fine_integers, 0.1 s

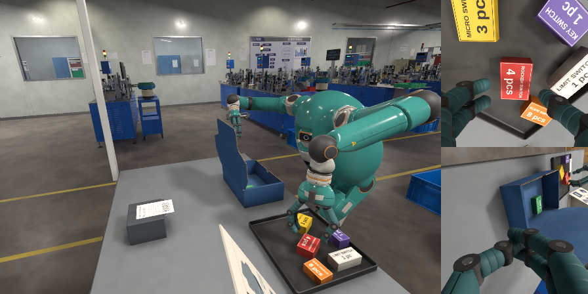R 484 -60 967, 7 74 -67, 6 67 74, 0, tips 0 2 141, 12 0 144, -12 0 144. L 437 583 868, 10 9 -99, -66 75 0, 57, tips 0 38 145, 12 -36 146, -12 -36 146. Base. Camera 752 1057 1304, -15 -93 -33, -99 17 -3
48377,-5995,96690,1252,28286,12622,0,0,234,14101,1152,-5,14399,-1151,10,14437,43669,58290,86780,-10687,28151,679,5731,0,3797,14522,1151,-3644,14621,-1152,-3645,14615,0,0,0

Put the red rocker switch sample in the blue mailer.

48378,-5989,96685,1253,28287,12622,0,0,1644,13195,1152,-1302,13689,-1152,-1386,13640,43813,58575,85080,-10681,28180,807,5823,0,3755,14524,1152,-3628,14628,-1151,-3622,14620,5,14,-2
